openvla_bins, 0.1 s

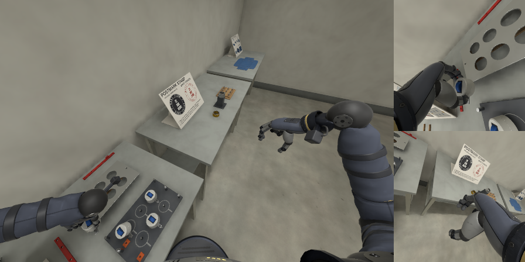R 286 46 505, 0 70 72, -59 -58 56, 62, tips 15 8 124, 24 85 125, 6 85 125, -10 40 66, -22 39 59. L -416 354 508, -7 88 48, 97 17 -17, 42, tips 15 -17 124, 24 -75 126, 6 -74 126, -10 -42 56, -22 -41 51. Base. Camera 718, 0 -70 -71

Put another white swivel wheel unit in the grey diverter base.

128 128 128 128 128 128 164 128 128 128 128 128 128 128 128 128 128 128 128 128 128 128 145 123 132 127 123 123 72 128 128 128 128 128 128 128 128 128 128 128 128 128 128 128 128 128 128
